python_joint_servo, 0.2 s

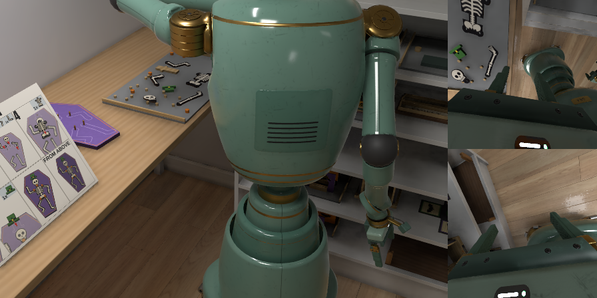R joints -42 -6 14 84 152 33 118, -29 -340 468, 0 -29 -96, -84 52 -16, 110. L joints 107 44 -99 135 120 -100 88, 360 151 916, 0 -1 -100, -54 -84 0, 53. Torso joints 259. Base. Camera -1196 189 1648, 83 -2 -56, -3 -100 0
right.servo_j([-0.727, -0.104, 0.246, 1.460, 2.661, 0.579, 2.059])
right.gripper.move(0.110)
left.servo_j([1.869, 0.772, -1.735, 2.352, 2.096, -1.741, 1.535])
left.gripper.move(0.053)
torso.move(0.259)
base.move(0.000, 0.000, 0.000)

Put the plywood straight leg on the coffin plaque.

left.servo_j([1.748, 0.966, -1.743, 2.355, 1.966, -1.737, 1.258])
left.gripper.move(0.028)
